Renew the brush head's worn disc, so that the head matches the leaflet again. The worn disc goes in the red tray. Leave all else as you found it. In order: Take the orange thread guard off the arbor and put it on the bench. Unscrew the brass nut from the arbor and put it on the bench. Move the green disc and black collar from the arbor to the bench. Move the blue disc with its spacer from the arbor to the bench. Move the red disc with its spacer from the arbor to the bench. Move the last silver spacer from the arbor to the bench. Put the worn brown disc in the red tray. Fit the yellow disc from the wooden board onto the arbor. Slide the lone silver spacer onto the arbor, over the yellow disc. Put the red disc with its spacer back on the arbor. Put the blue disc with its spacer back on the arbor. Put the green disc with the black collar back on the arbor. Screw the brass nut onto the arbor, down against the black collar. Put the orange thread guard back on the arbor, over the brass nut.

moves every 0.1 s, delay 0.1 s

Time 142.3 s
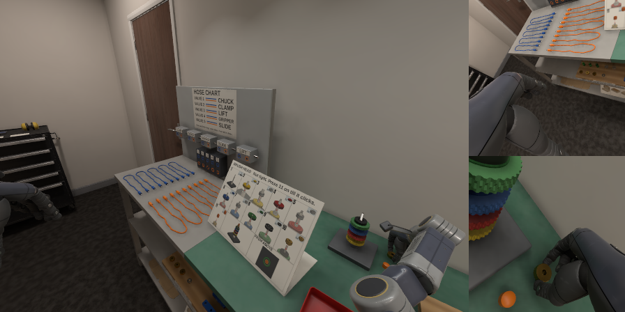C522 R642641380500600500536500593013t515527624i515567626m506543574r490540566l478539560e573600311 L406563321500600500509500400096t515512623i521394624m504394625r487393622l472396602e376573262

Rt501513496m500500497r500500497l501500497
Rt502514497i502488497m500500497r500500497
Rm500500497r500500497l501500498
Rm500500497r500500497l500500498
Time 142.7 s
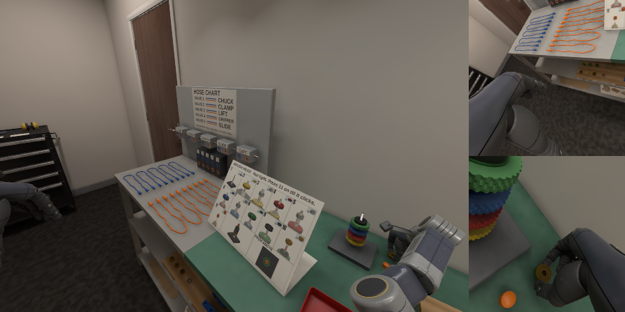C522 R642642380500600500536500593012t515528624i516565625m506543570r490540563l479539557e573600311 L406563321500600500509500400096t515512623i521394624m504394625r487393622l472396602e376573262

Ri501487496m500500497r500500497l500500498
hold
R500497500m500500497r500501497l500501498
R500487499
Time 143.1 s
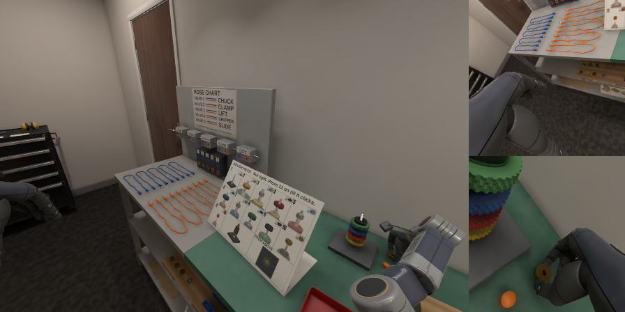C522 R642641380500600500536500593011t515528624i515565625m506543566r490540559l479539554e573600311 L406563321500600500509500400096t515512623i521394624m504394625r487393622l472396602e376573262

R499475499
R498462500500499500500t501513496m500501498r499501499l500501498
R495453500500497500500
R488451502500495500500
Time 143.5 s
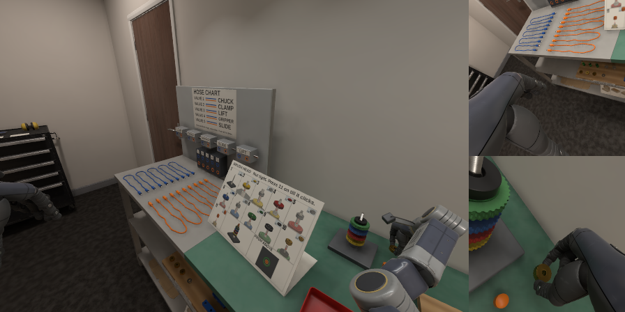C522 R641629380500600500535500594012t515528624i515565625m506544564r490541557l478541552e573594314 L406563321500600500509500400096t515512623i521394624m504394625r487393622l472396602e376573262

R480454505500492500500m500501499r500501499
R473459508500489500500e492479509
R468463510500486500500e490478509
R465465510500485501500
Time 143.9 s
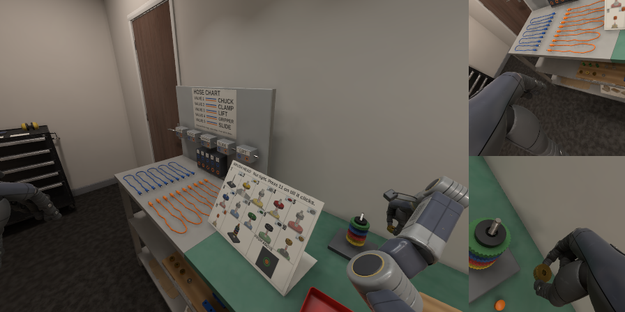C522 R631610383501600500521500598012t515528624i515565625m506545562r490542556l478541551e569585318 L406563321500600500509500400096t515512623i521394624m504394625r487393622l472396602e376573262

R465466510500485501500
R467471509500486500500
R471479508500488500500
R480494505500491501500
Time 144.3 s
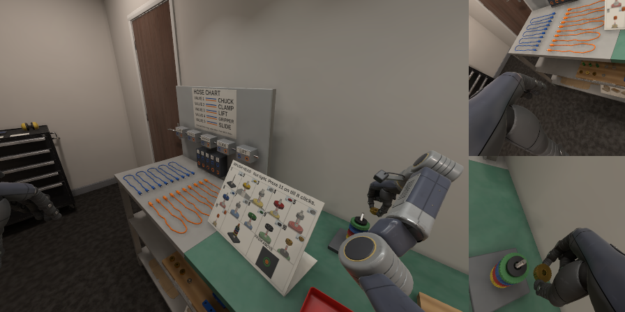C522 R618597387501600500502500600012t515528624i515565625m506545562r490542556l478541551e567579319 L406563321500600500509500400096t515512623i521394624m504394625r487393622l472396602e376573262

R489505502500495501500
R496507500500498500500
hold
R500499499
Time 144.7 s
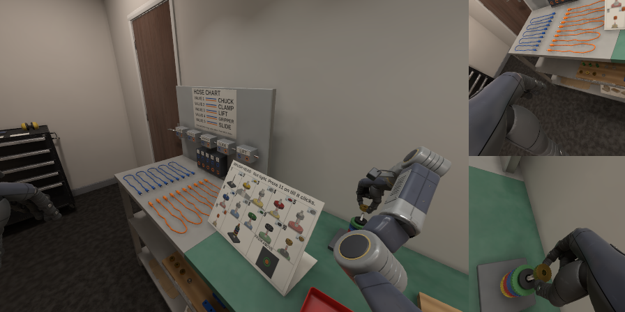C522 R612597389500600500492500600012t515528624i515565625m506545562r490542556l478541551e565579320 L406563321500600500509500400096t515512623i521394624m504394625r487393622l472396602e376573262

hold
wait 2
R501505499
R502510499
R501512499
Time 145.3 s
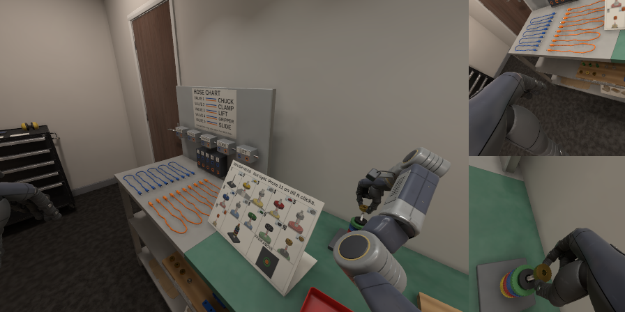C522 R612599390500600500492500600012t515528624i515565625m506545562r490542556l478541551e565581320 L406563321500600500509500400096t515512623i521394624m504394625r487393622l472396602e376573262

R500513499
R500513499
R500512498
hold
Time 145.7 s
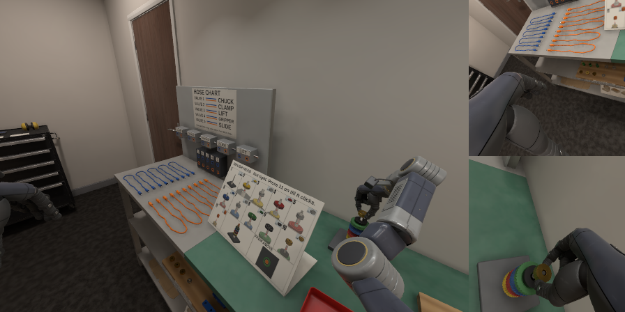C522 R612605390500600500493500600012t515528624i515565625m506545562r490542556l478541551e564584319 L406563321500600500509500400096t515512623i521394624m504394625r487393622l472396602e376573262

R500501499
hold
hold
R501500499500520500500
R501500499500541500500e469516499
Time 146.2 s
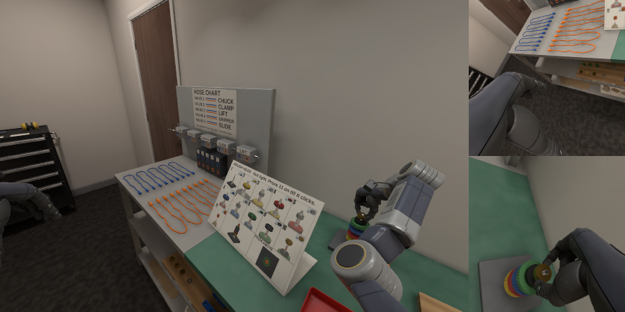C522 R612606390500600500493500600012t515528624i515565625m506545562r490542556l478541551e564585319 L406563321500600500509500400096t515512623i521394624m504394625r487393622l472396602e376573262

R500500498500547500500
R500500498500544500500t501510498i501491498
R501500499500528500500t501503499i501497499
R498500499t501499500i500501500
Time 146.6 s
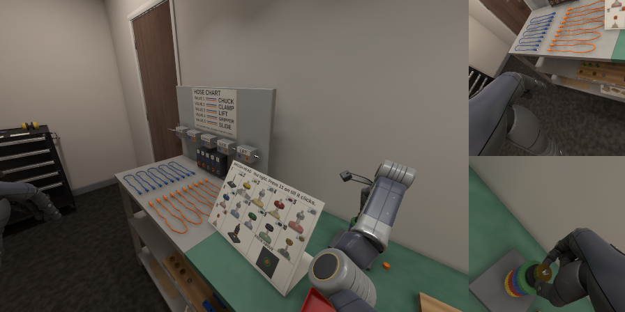C522 R612606389500600500558500581013t514528624i515566625m506545562r490542556l478541551e552591318 L406563321500600500509500400096t515512623i521394624m504394625r487393622l472396602e376573262

R487500499500498500500t501498500
R478500498500494500500
R491500495500493500500t500499500e493500500
R512499490500493500500e506497501
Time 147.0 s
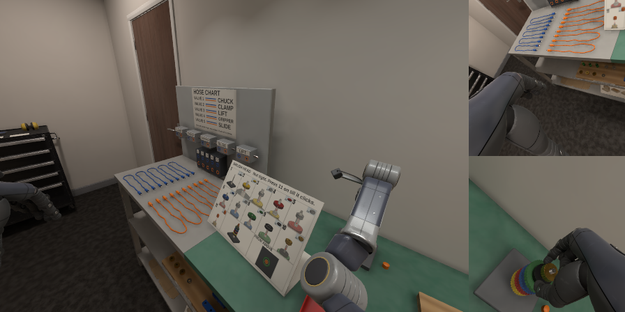C522 R607606389500600500557500582016t515526624i515569625m506545562r490542556l478541551e547592318 L406563321500600500509500400096t515512623i521394624m504394625r487393622l472396602e376573262

R523499484500493500500i500497499
R527499481499494499500i499495499
R525500497499494500500i499489498
R517499518500493501500i500489498
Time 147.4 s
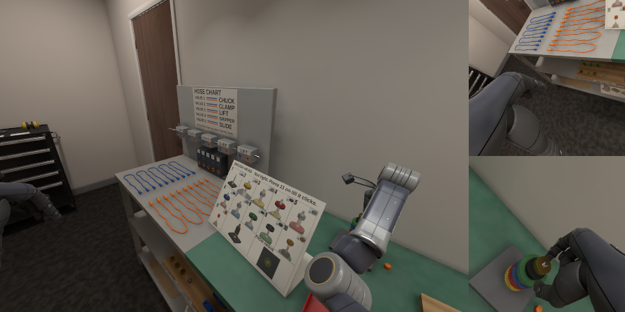C522 R615606384500600500548500588016t515526624i515569625m506545562r490542556l478541551e554591318 L406563321500600500509500400096t515512623i521394624m504394625r487393622l472396602e376573261

R499499520500493500500t500499500i500499500m500499505r500498503l501498502
R482500513501493499500i500503501m500499507r500498506l501498505
R476500512501494500500t500499501i500504501m500499505r500500505l500498505
R475499511501495501500t506502501r500500504
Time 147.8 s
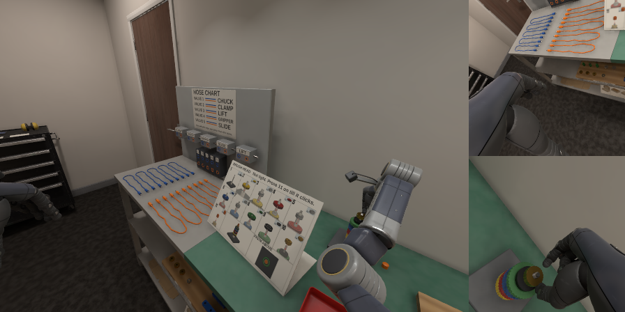C522 R615606392501600500540500592017t510523624i515566625m507544566r490540559l479539553e556588319 L406563321500600500509500400096t515512623i521394624m504394625r487393622l472396602e376574262

R477500496t510508500i500501500m500500502l500500503
R486500479t508511499r500500502l501500501
R504499479500500500500t502503500m500500502r500500502l501500502
R519499487t499500500m500500502r500500502
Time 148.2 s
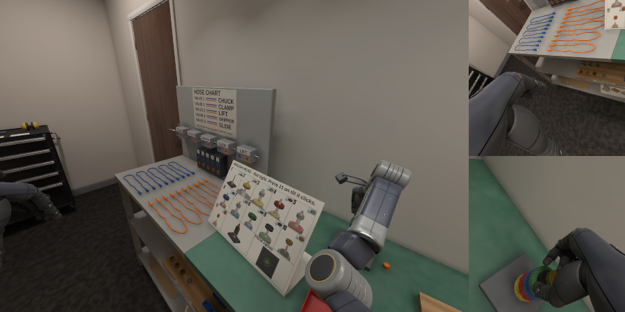C522 R606606389500600500535500594016t517525624i515568625m507544570r490540563l478539557e551592318 L406563321500600500509500400096t515512623i521394624m504394625r487393622l472396602e376573262

R524500488m500500502
R527500486t498499500m500500503l500500501e512496501
R524500501t499499500i499491499e515489503
R515499520i500492499
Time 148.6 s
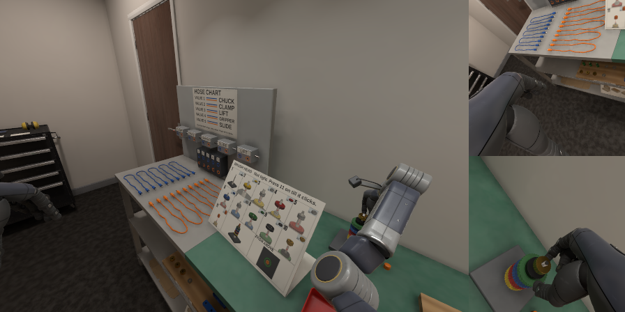C522 R616606385500600500535500594017t516526624i515571626m507544573r490541565l479539559e557589318 L406563321500600500509500400096t515512623i521394624m504394625r487393622l472396602e376573261

R497499519i500498500r500500501
R481499510i500501500
R475499510
R475500511m500500501
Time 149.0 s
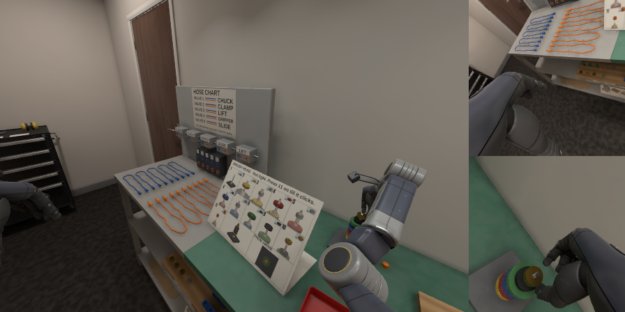C522 R614606392500600500536500593021t509520624i515568625m507544573r490540566l479539559e556587319 L406563321500600500509500400096t515512623i521394624m504394625r487393622l472396602e376573262

R478500496t509508500
R486500479t506510499
R504499479t501503500
R520499487t499500500
